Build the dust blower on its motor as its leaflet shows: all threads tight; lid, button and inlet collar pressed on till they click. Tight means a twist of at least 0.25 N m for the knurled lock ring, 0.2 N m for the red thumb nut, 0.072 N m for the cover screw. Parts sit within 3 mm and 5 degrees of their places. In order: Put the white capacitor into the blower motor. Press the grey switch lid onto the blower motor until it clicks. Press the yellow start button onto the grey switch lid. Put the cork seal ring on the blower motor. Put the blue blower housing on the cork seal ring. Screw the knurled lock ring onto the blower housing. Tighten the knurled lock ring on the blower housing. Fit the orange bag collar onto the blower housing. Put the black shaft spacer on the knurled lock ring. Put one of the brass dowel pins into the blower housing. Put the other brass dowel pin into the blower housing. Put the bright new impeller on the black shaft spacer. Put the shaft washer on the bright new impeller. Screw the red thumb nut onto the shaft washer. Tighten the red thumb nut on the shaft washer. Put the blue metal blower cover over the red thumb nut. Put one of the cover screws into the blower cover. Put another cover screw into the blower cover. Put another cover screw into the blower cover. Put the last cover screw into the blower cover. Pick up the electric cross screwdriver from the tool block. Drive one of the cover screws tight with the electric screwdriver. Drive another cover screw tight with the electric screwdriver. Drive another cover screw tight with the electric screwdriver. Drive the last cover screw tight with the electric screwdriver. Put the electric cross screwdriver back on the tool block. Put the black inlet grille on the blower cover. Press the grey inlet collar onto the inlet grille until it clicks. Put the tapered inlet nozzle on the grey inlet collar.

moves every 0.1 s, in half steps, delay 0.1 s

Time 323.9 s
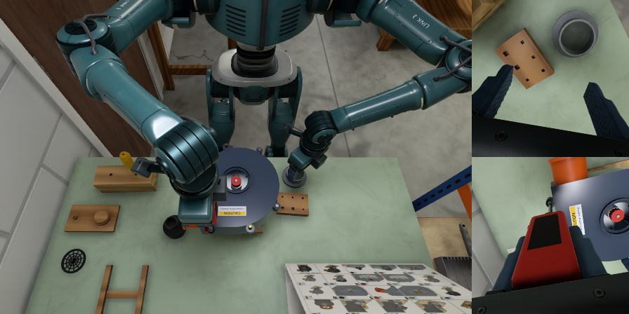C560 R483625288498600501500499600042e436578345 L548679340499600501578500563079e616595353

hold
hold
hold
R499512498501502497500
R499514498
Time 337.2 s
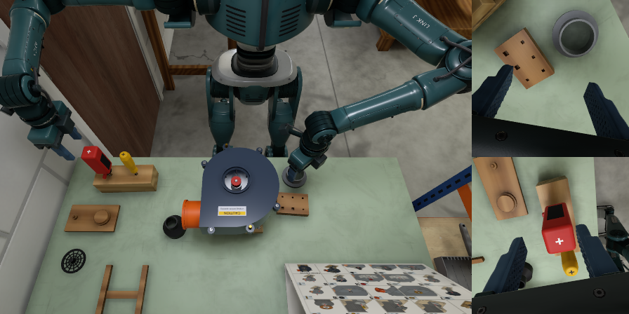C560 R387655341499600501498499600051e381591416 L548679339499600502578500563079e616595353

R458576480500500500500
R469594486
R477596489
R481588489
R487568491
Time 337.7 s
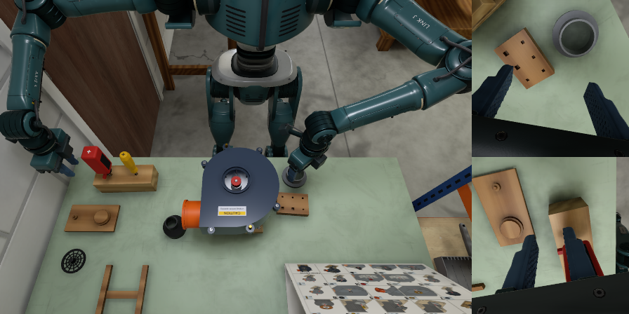C560 R378677336500600501498499600029e382594407 L548679339499600502578500563079e616595353

R491548495
R494530496
R497516499
hold
hold
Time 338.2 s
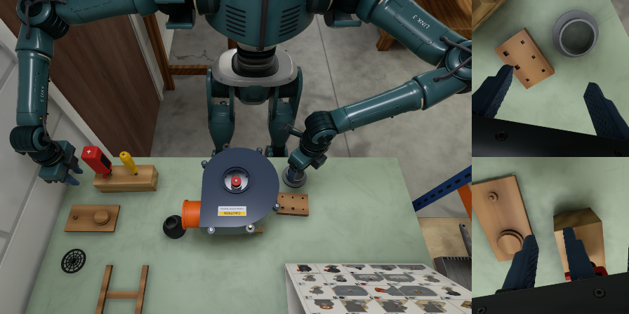C560 R376687335499600501498499600029e383598402 L548679339499600502578500563079e616595353

hold
hold
B499497505
B498491516
B497483529
B497477540
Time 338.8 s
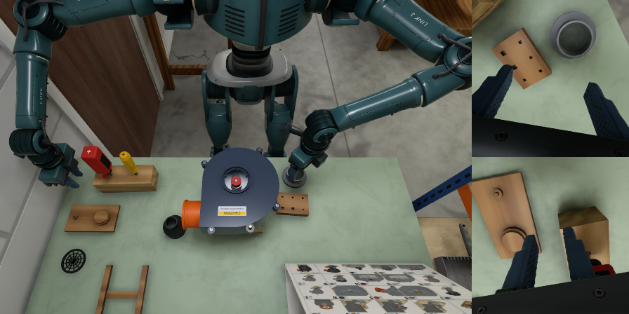C560 R377687331499600501495499600029e382598400 L549679341498600501576500565079e616595355

B496472548
B495469553
B495467556
B496468555
B496471550
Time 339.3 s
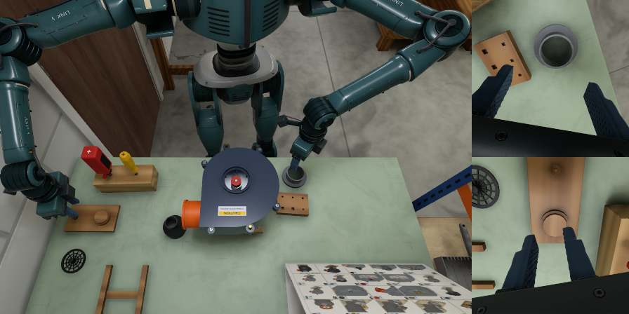C560 R382687307499600500475499597029e375598377 L549679351498600501562500579079e612595377

B496476541
R500500500 B497482531
B498489520
hold
hold
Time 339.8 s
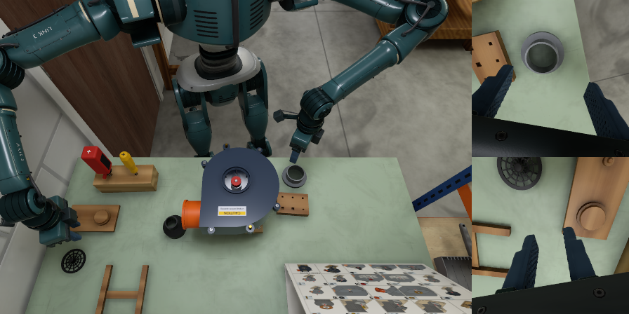C560 R388687293499600501463499593029e372598358 L548679357498600501551500586079e607595393

B500500500
R500504500 L500504500
R500518500e500518500 L499516498e500518500
R500534500e500534500 L500534500e500534500
R500544500e501542497 L501546502e500544500
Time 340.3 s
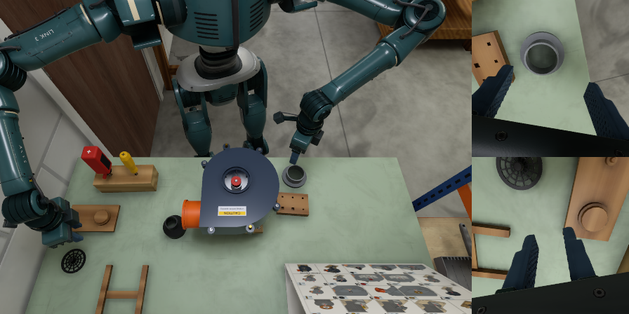C560 R388690293499600500463499593029e372599358 L548682357498600501551500586079e607597393

R499552498e503546496 L500552500e499548498
R500550500e501546497 L500550500e499546498
R500544500e500544500 L500544500e500544500
R502540499e500544500 L498540501e500542500
R500540500e500542500 L498540501e500540500
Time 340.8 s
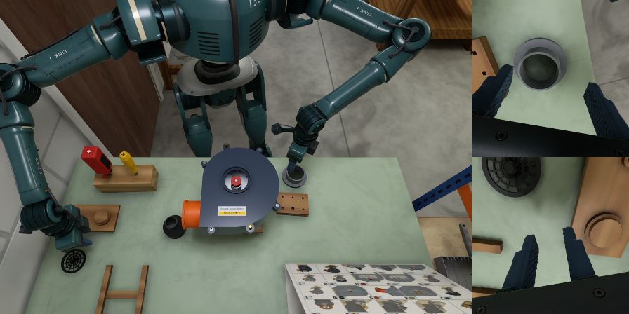C560 R388703293499600500463499593029e372612357 L548695357498600501551500586079e606610393

R500534500e498538501 L500534500e501536502
R500520500e497528504 L500520500e504526503
hold
hold
hold
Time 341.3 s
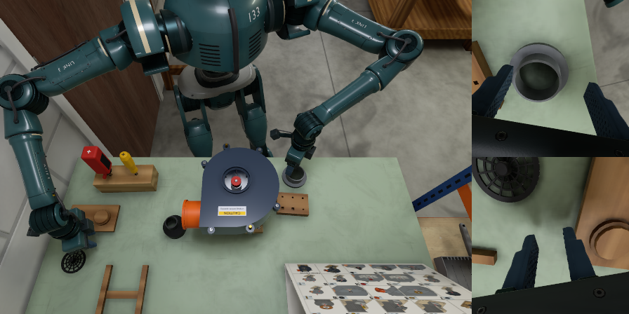C560 R388709293499600500463499593029e372620358 L548701357498600501551500586079e607618393

hold
hold
R492498493
R481494483
R467490467
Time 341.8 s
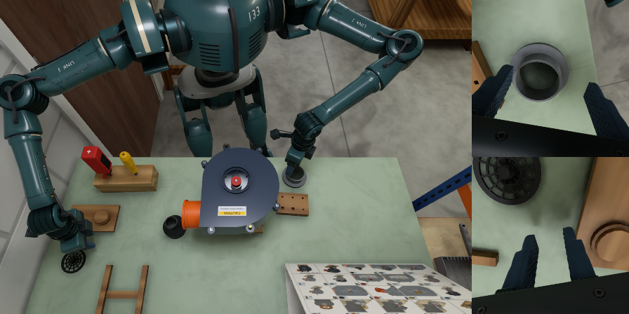C560 R387709292499600500463499593029e372620358 L548701357498600501551500586079e607617393

R453488456
R449492453
R454500458
R468516469
R480528481
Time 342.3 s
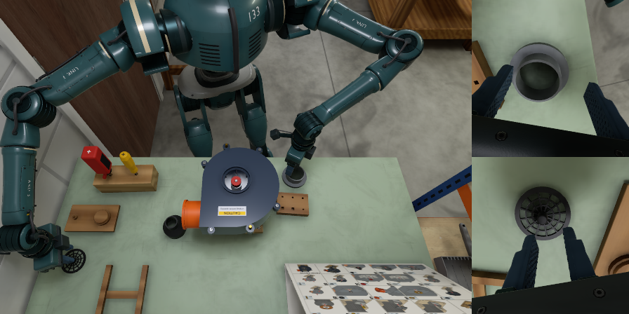C560 R375707280499600501463499593029e377623351 L548701357498600501551500586079e607618393

R490536489
R496536497
R500526500
R500514500
R498506501
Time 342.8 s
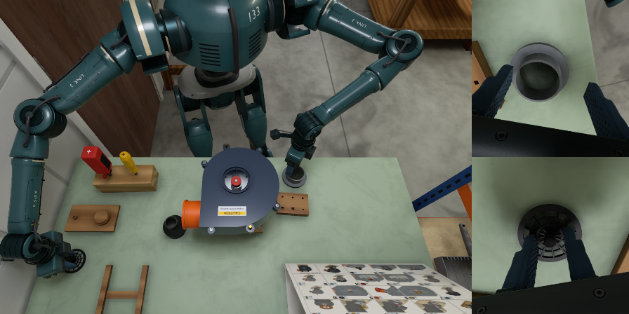C560 R373715279499600501463499593029e382628347 L548701357498600501551500586079e607618393

R498502501500502500500
hold
hold
R500500500500500500471
hold
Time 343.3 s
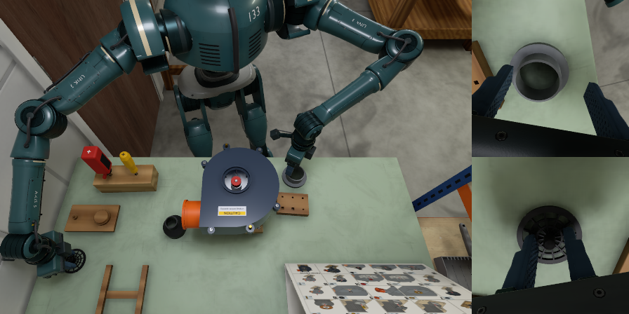C560 R373716279499600501464499593029e382629347 L548701357498600501551500586079e607618393

hold
hold
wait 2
L502500499
L504498494
R502498499 L506498489
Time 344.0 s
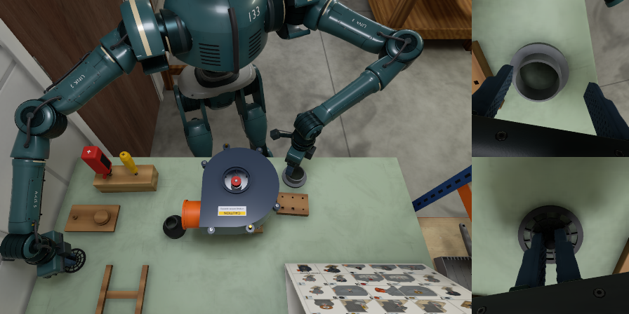C560 R373716279499600500464499593012e382629347 L548701357498600501551500586079e607618393

R502496499 L508504483
R502492499 L509512481
R507486501 L509526482
R516478506 L507538486
R534468511500498500500 L505542491
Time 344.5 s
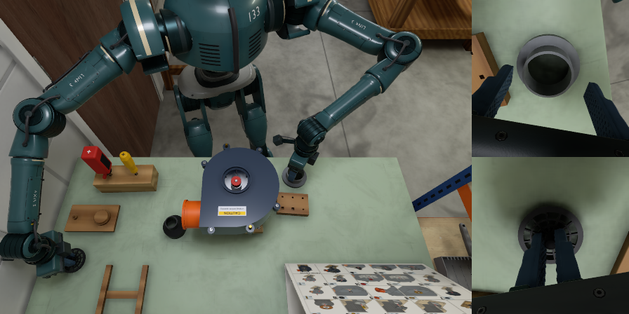C560 R373714279499600500464499593012e381628347 L550704352498600501551500586079e606619392

R552458517 L503536496
R572446526500498500500 L500526500
R585438531502496499500 L498518501
R592436532502496499500
R594434531
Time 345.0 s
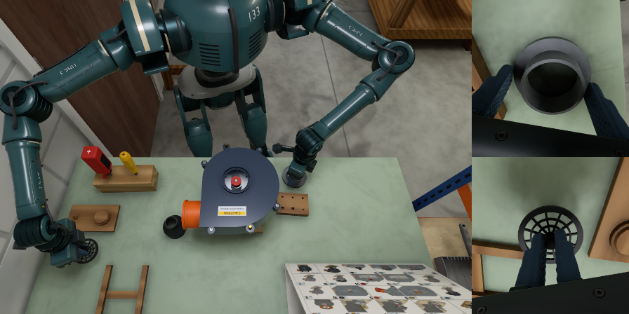C560 R390701284499600500462499593012e375620354 L551713351498600501551500586079e604624390

R592434532502496499500
R590436533 L501500502
R593436529
R594436526502496499500e514486478 L500500500
R592436527
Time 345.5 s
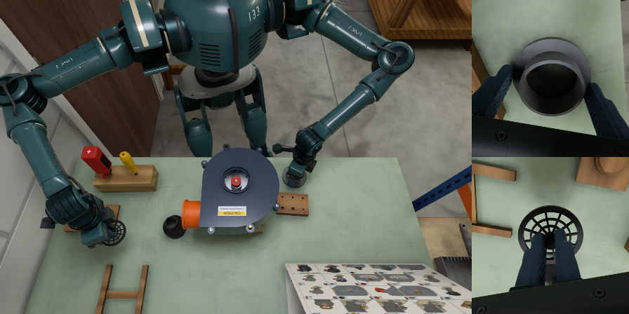C560 R415683293499600500460499592012e374617354 L551713351498600501551500586079e604624391

R591436528500496500500
R590438533
R591438534502496499500
R590442533
R590446533499496498500
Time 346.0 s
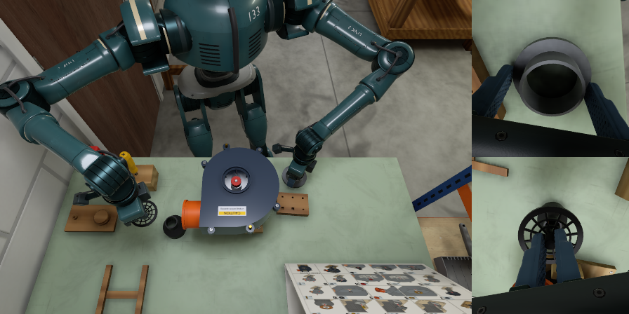C560 R441665301499600500456499590012e381614346 L551713351498600501551500586079e604624391

R594456535499496498500e555480457
R604466537502496499500
R607476536
R608482533500496500500
R611486534
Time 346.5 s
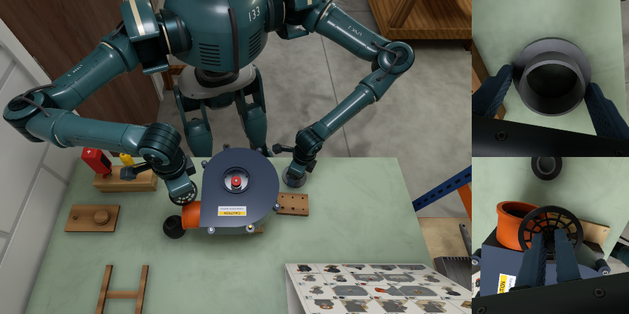C560 R468654311499600501454499589012e398610333 L551713351498600501551500586079e604624391

R608492533499496498500
R593498529
R573506523
R550510516500498500500e542496491
R531510510
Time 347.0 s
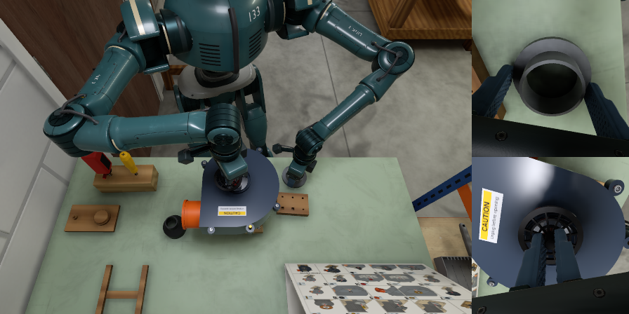C560 R495653319499600500451499587012e422608324 L551713351498600501551500586079e604624391

R513508505
R501508502
R497504499
hold
hold
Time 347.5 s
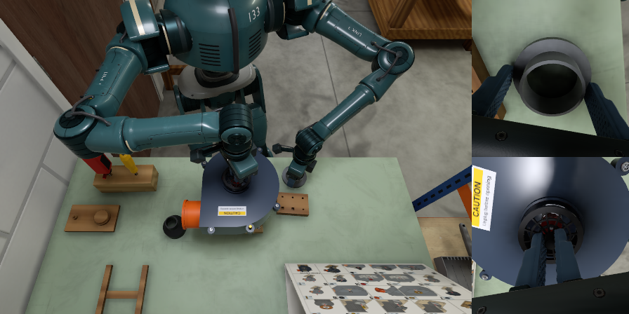C560 R499655320499600500450499587012e425608323 L551713351498600501551500586079e604624391

hold
R498502501
R499506503
R499508503
R498508501
R498510501
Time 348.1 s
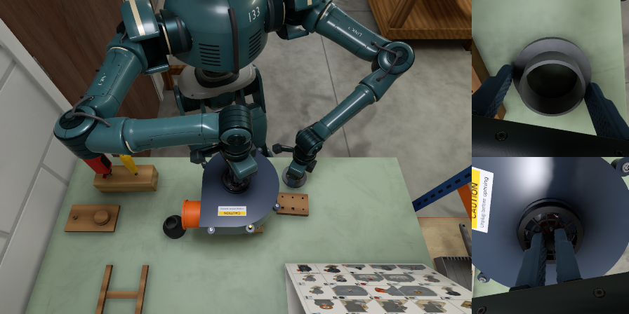C560 R498656320499600500450499587012e425609323 L551713351498600501551500586079e604624391

R498510501
R498510501
R498510501
R498510501502498499500
R500496500500500500500
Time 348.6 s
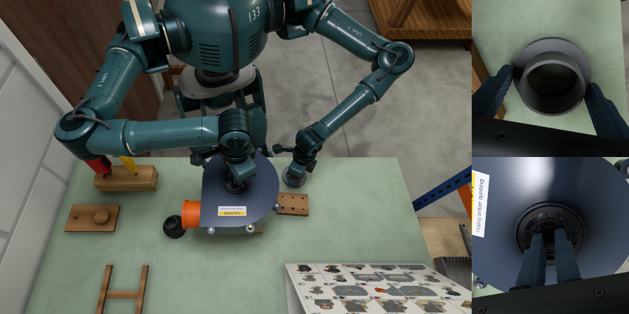C560 R498659320499600500450499587012e424610323 L551713351498600501551500586079e604624391

hold
R500496500500500500500
hold
hold
hold
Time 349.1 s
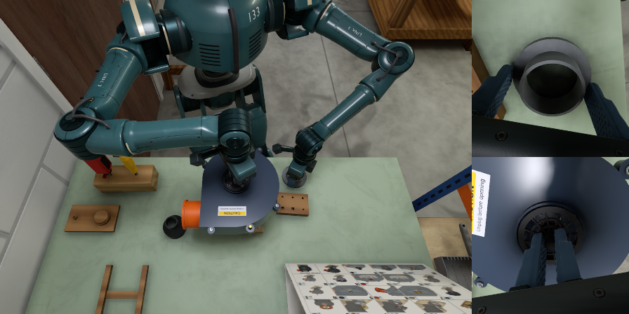C560 R498658320499600500450499587012e424610323 L551713351498600501551500586079e604624391

R499500503
hold
R502502504
R500504504
R497504504
hold
R496502502
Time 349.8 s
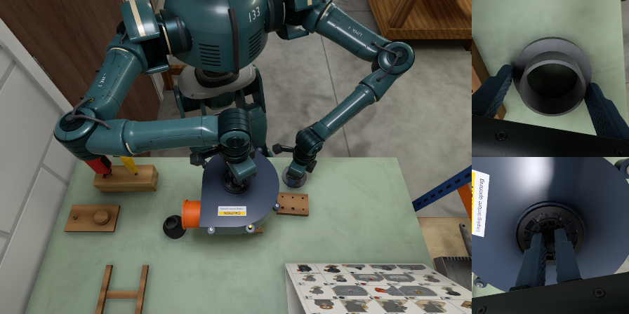C560 R498658320499600500450500587012e424610323 L551713351498600501551500586079e604624391

hold
R496504502
R497504499
hold
R500500500
R500502500
R501502502
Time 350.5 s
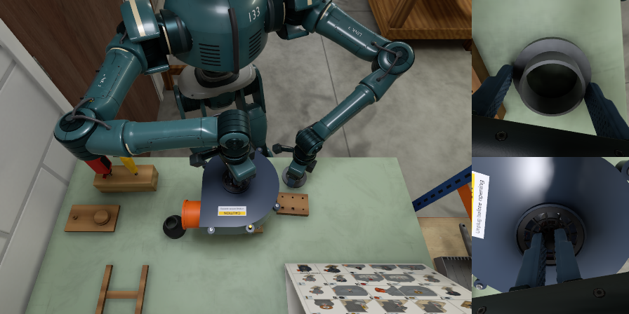C560 R498659320499600500450499587012e424610323 L551713351498600501551500586079e604624391

R501502502
R501502502
R501502502
R499504503
hold
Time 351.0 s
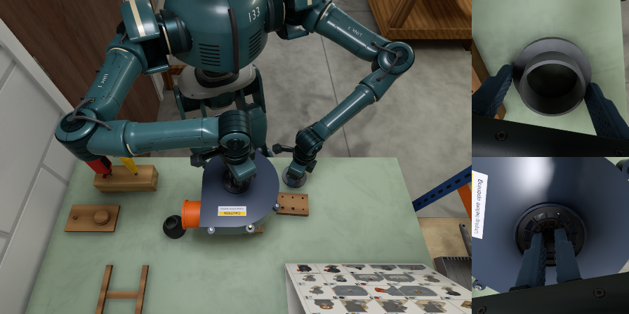C560 R498659320499600500450500587012e424611323 L551713351498600501551500586079e604624391

R498504501
hold
hold
R500500500
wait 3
R500500500500500500515 L499500503
R500500500500500500512 L500500504
hold
L500500500500500500471
hold
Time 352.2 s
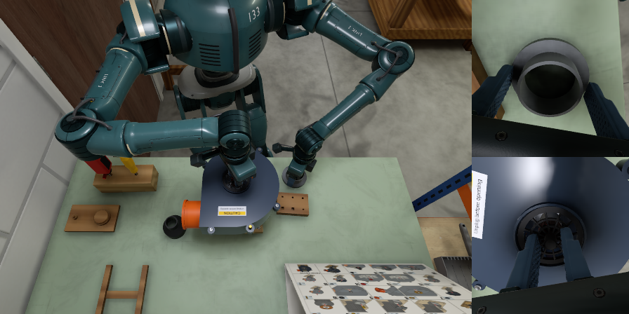C560 R498659321499600500450499587024e424611323 L551713352498600501551500586079e604624391

hold
hold
hold
hold
hold
R498496501
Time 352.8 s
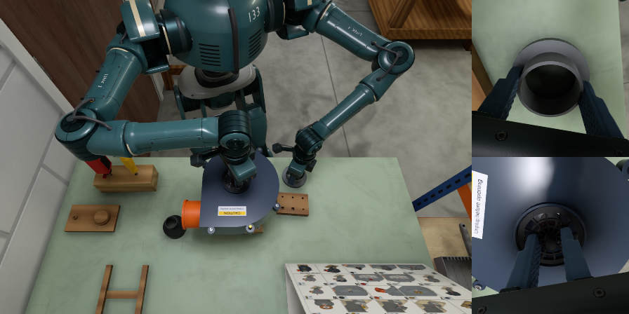C560 R498659320499600500450499587024e424611323 L551713352498600501551500586062e604624391

R497492499
R497484499
R498474501
R496462502500506500500
R493452503500514500500
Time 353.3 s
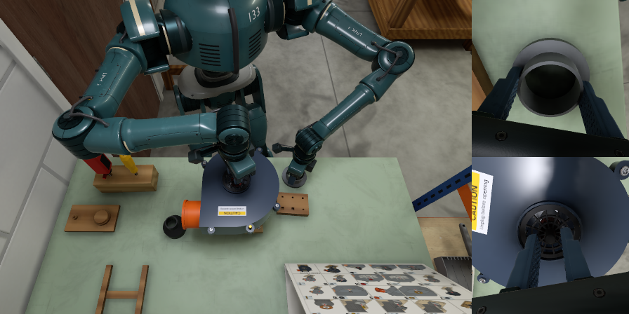C560 R498655321499600500451499587024e424609323 L551713352498600501551500586062e604624391

R484446508500526500500
R476446514500538500530 L501498502
R466450518502552499500 L500496500
R458454520503562501500 L500490500
R457466520501566502500 L497480499
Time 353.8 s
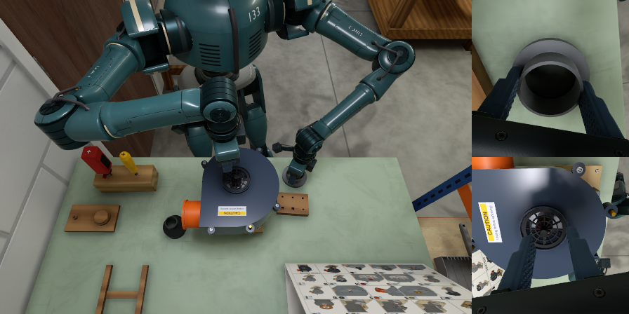C560 R491640324500600501485499599040e419603325 L551712352498600501551500586062e604624391

R460480519500568500500 L495470498
R462494513500568500500 L489454496
R463502511501566502500e463490515 L483434492
R462506509501566502500 L479412488
R462506509500566500500 L476396487
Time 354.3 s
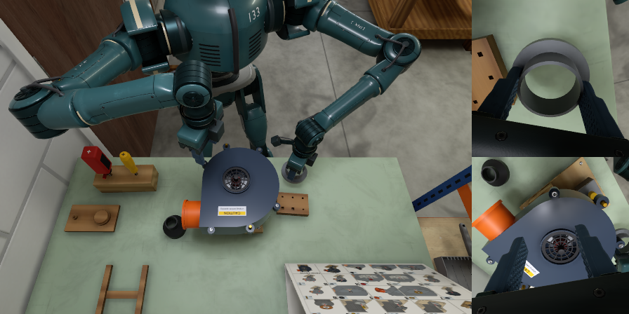C560 R480637329500600501547499588054e409599329 L548699351498600501551500586062e605619391

R464506504500566500500 L471390485
R467506500500566500500 L470392483e484442485
R467506500500566500500 L470398483e479442483
R464506499500568500500 L467398482
R466504494500568500500 L465400481
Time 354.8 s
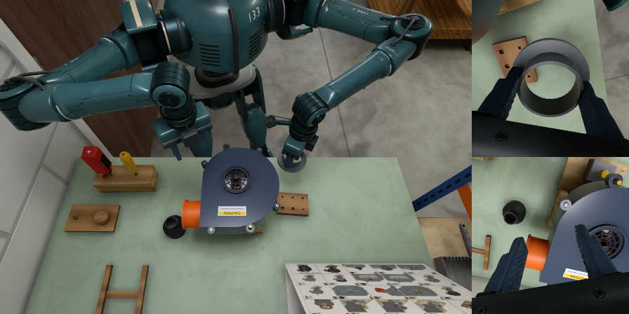C560 R471639331501600501591499543054e399599333 L540669346498600501551500586062e602604388

R467504487500568500500 L460404477
R470506483501566502500 L451420470
R473508480503566501500 L439438465
R474508477500566500500e479496517 L424456456
R475506474500566500500e481496516 L414472448
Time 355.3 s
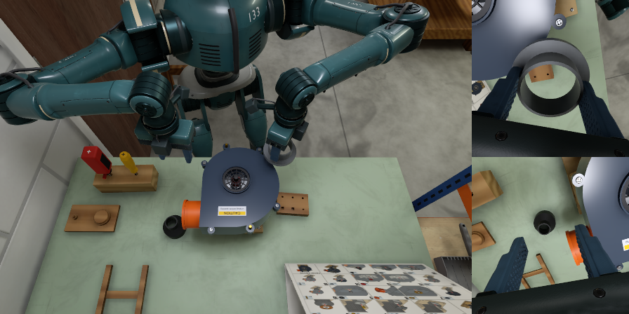C560 R463640327501600501598499479054e391601338 L526647338498600501551500586062e591593380

R474506473500566500500 L408488446
R473512471500564500500 L414502448
R475522470500564500500 L426516455
R478538468500562500500 L441524464
R482560466500558500500 L462528476
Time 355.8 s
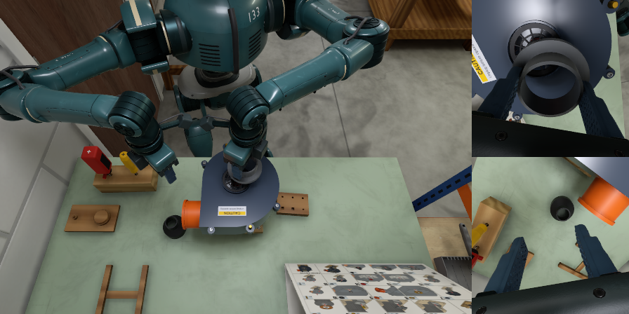C560 R456646318501600500562499422054e385603342 L501647324498600502551499586062e563593366

R486578465500552500500 L481528487
R487594468498546501500 L495520494
R486608471498542501500 L502510499
R485616474500540500500e501528497
R487614477500538500500e506524493
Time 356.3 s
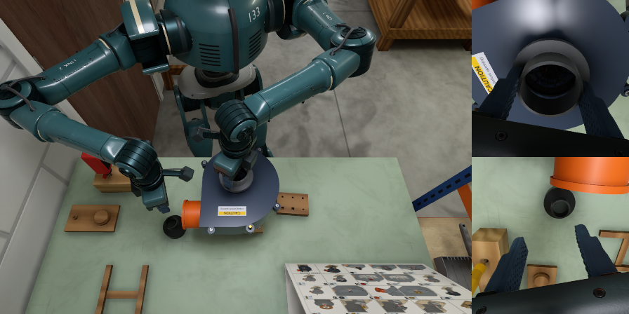C560 R453670309501600500526500403054e384610342 L499651323498600501551500586062e561596365

R491606482500532500500
R495594485499524498500
R498582490497516499500
R496570497498510501500
R498556501
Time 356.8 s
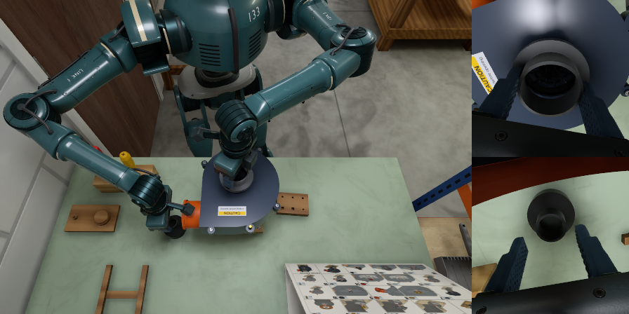C560 R451697305501600499501499400054e387617340 L499651323498600501551500586062e561596365

R501544502
R501528502
R501518502
hold
hold
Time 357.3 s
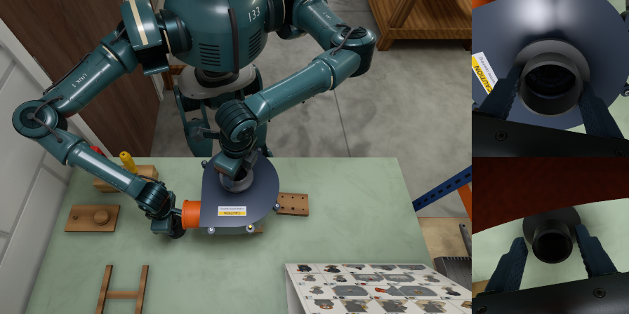C560 R451706305500600499500499400054e389621339 L499651323498600501551500586062e561596365

hold
L500502500
R500500500
L501504502
L501508502
L500510500
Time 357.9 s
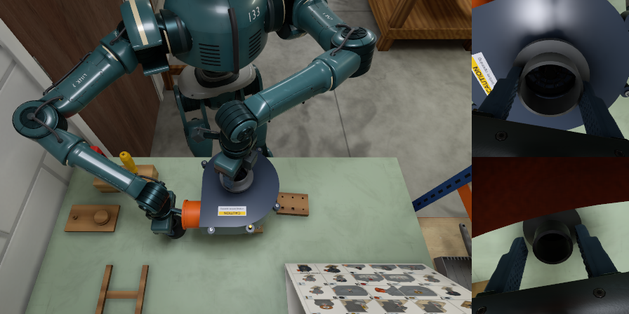C560 R451706305501600499500499400054e389622339 L499652323498600501551500586062e561596365

L500510500
L500508500
L501510502
L501510502
L500510500
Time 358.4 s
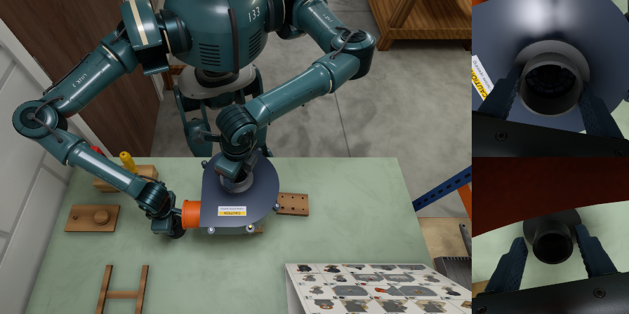C560 R451706305501600499500499400054e389622339 L499655323498600501551500586062e561597365

L500512500
L499512503
L499512503
L501514502
hold
L500500500
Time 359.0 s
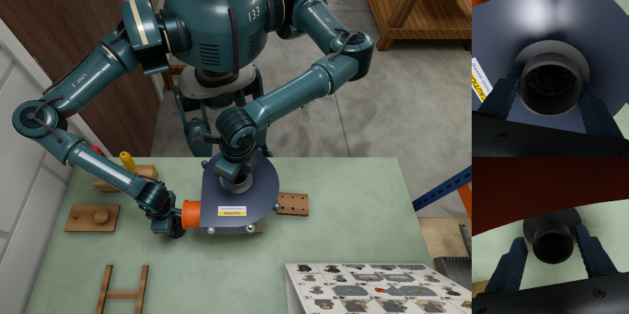C560 R451706306501600499500499400054e389622339 L499656323498600501551500586062e561598365

L501500502
hold
hold
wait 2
R501500497 L502500504500500500514
R502500495 L502500504500500500512
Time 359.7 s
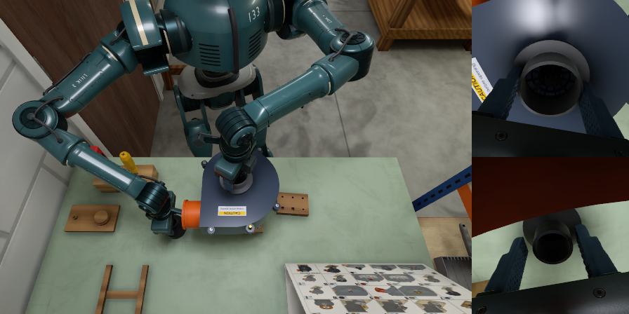C560 R451706305501600499500499400054e389622339 L499656323498600501551500586062e561598365

hold
R500500500500500500471
hold
hold
hold
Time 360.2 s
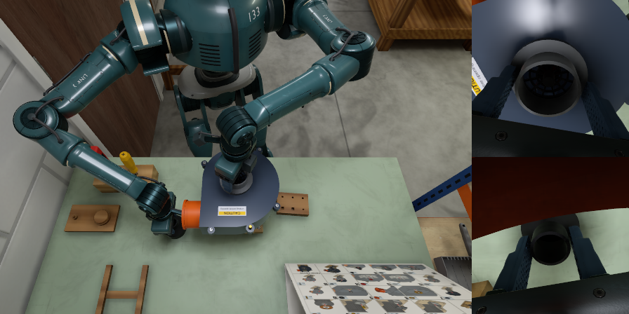C560 R451706305501600499500499400038e390622339 L499656323498600501551500586074e561598365

hold
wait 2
R500498500 L500494500
L501486497
R502494499 L501472497
R500490500 L502460499
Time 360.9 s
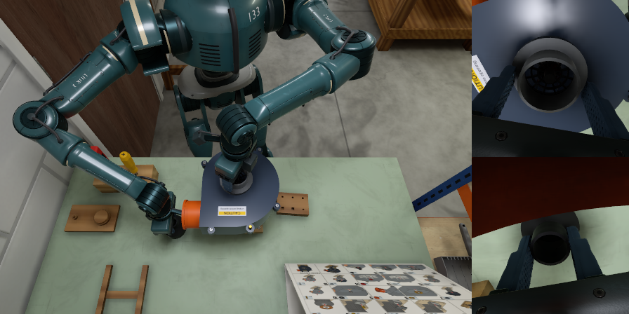C560 R451706305501600499500499400037e390622339 L499654323498600501551500586074e561597365

R500480500 L505454502
R501468502 L512454503
R503450501500498500500 L528468509
R504432500 L549486515
R510410502500498500500 L567504519
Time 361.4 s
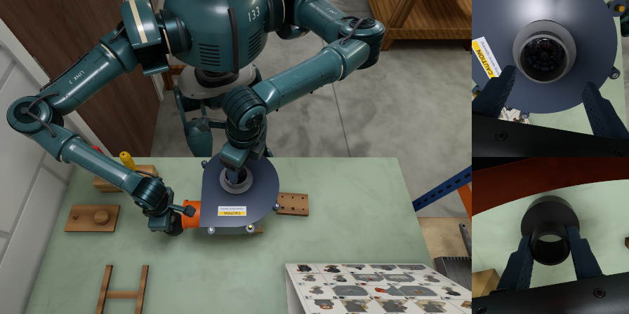C560 R451696305501600499501499400037e388619340 L504643324498600501551500586074e564592367

R511394504500496500500 L580520524
R509390505501496502500 L587532525
R507390506501496502500e500464500 L591538524
R511388508500496500500e504462498 L598542525
R513386509502496499500e509462496 L601542527
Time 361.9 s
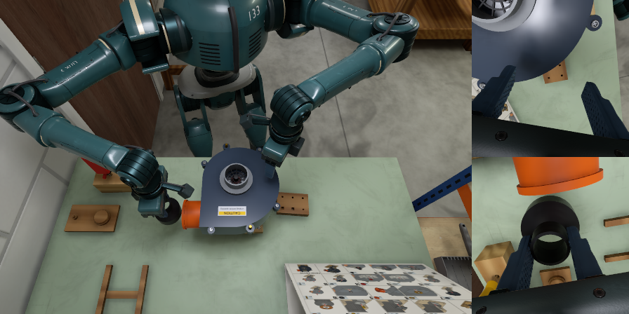C560 R454666306501600499504499400037e386611341 L527650331498600500551501586074e585595375

R518388509503494501500e515464491 L597544527
R526392508500492500500e524462486 L588538523
R538406511500486500500e535456481 L572536517
R552422516500480500500e546460476 L555536514
R570442522500472500500e557466471 L537528507
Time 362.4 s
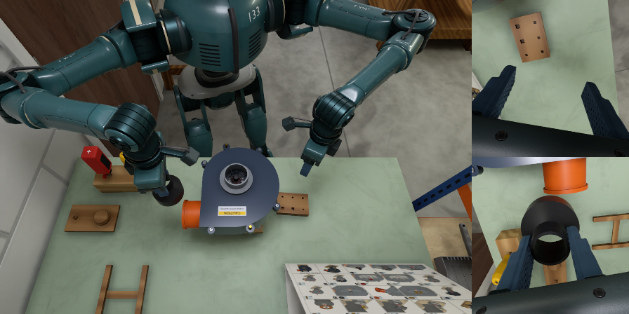C560 R462637309501600499514499401037e391600338 L551662337498600501551501586074e603601389

R584458529500466500500e567470468 L520522504
R595468533500462500500e576458473 L508514503
R599476533500462500500e582458477 L501508502
R593492533500464500500e578476479
R586510532502464499500e573492481
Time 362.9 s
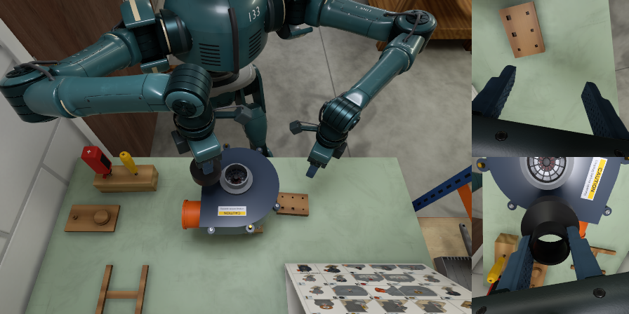C560 R486627318500600499546499411037e411589330 L555666338498600501551500586074e606604392

R570526527501470497500
R552536517499478498500
R533536509500488500500
R517532503500494500500
R504520500
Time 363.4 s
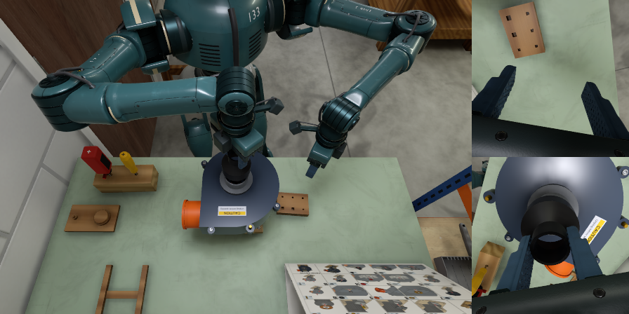C560 R501635323500600500564500423037e426590326 L555666338498600501551500586074e605604392

R499510498
hold
hold
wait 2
R497502499
R496504497
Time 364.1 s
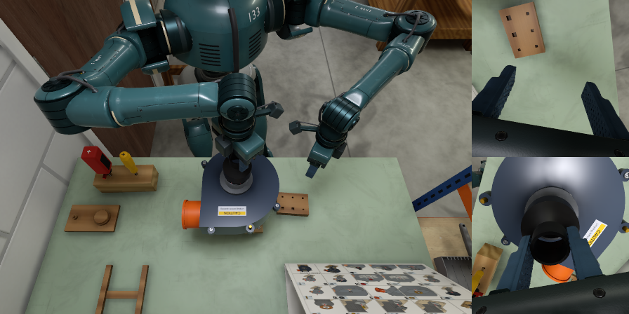C560 R501637323501600500564500423037e426591326 L555666338498600501551500586074e605604392

R494506496
R494508496
R496510497
R499510498
R502510499
